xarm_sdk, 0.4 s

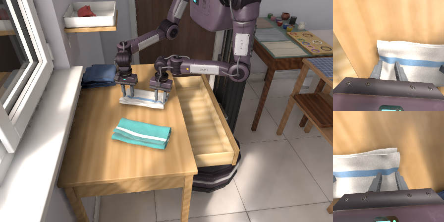R 489 -74 781, 0 7 -100, 81 -59 -4, 36. L 343 35 782, 6 1 -100, 81 -59 4, 33. Base. Camera 707 1032 1577, -29 -72 -64, -93 37 0
right.set_servo_cartesian([489.0, -74.3, 780.9, -177.6, -2.9, 53.8])
right.set_gripper_position(278)
left.set_servo_cartesian([343.0, 34.6, 781.7, 177.6, -2.7, 53.9])
left.set_gripper_position(253)
base.move(0.0, 0.0, 0.0)

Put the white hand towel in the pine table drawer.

right.set_servo_cartesian([485.5, -71.9, 777.8, -177.3, -2.8, 53.8])
right.set_gripper_position(181)
left.set_servo_cartesian([345.7, 33.1, 778.5, 177.5, -2.7, 53.9])
left.set_gripper_position(200)
base.move(0.0, 0.2, 0.0)
